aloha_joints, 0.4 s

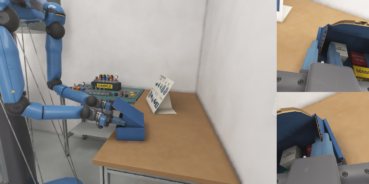R joints -34 -5 85 -84 -39 105, 552 -60 101, 97 -9 -21, -13 -97 -21, 2. L joints -19 -14 94 -80 -21 86, 539 139 107, 98 3 -22, 4 -100 4, 22. Torso joints 793. Base. Camera 636 -928 507, 0 97 -25, 100 1 3
[-0.332, -0.242, 1.643, -1.397, -0.358, 1.508, 0.24, -0.601, -0.092, 1.477, -1.467, -0.675, 1.825, 0.02, 0.793, 0.000, 0.000, 0.000]

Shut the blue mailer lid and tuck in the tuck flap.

[-0.274, -0.314, 1.844, -0.812, -0.437, 0.841, 0.19, -0.597, -0.091, 1.477, -1.454, -0.674, 1.818, 0.04, 0.793, 0.000, 0.000, 0.000]
